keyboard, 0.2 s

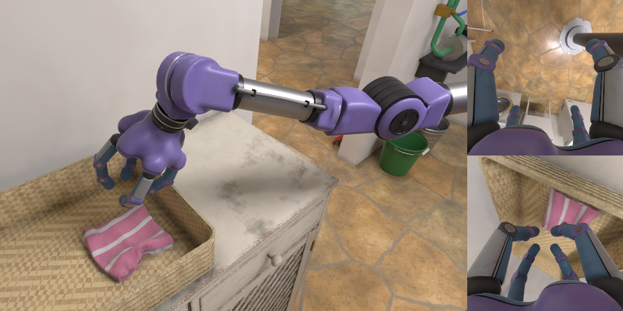R -192 489 480, -51 86 -1, 19 10 -98, 40, tips 0 -30 179, 30 0 179, 0 30 179, -30 0 179. L 536 323 -3, 0 100 0, -22 0 98, 195, tips 0 110 179, 110 0 179, 0 -110 179, -110 0 179. Camera 1632, 3 64 77, 100 -4 0

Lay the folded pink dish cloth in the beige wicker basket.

R> r2 w3 i1
